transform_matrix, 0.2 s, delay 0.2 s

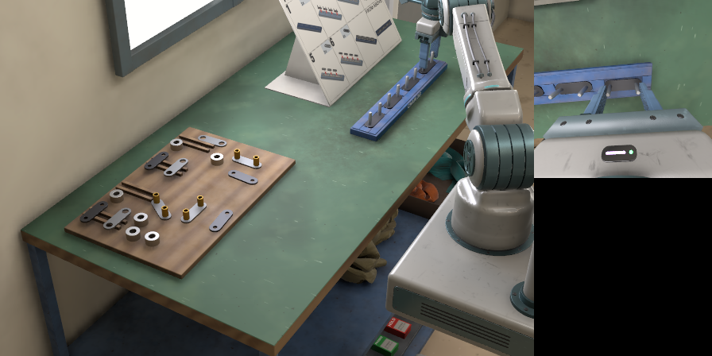R 441 -606 51, 3 -2 -100, -1 -100 2, 58. Base. Camera -253 1257 1058, 44 -69 -58, -85 -53 -2
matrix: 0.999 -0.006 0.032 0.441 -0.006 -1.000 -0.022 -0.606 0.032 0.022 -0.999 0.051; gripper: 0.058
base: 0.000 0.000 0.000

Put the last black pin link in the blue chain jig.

matrix: 1.000 -0.005 0.008 0.442 -0.005 -1.000 -0.008 -0.606 0.008 0.008 -1.000 0.048; gripper: 0.047
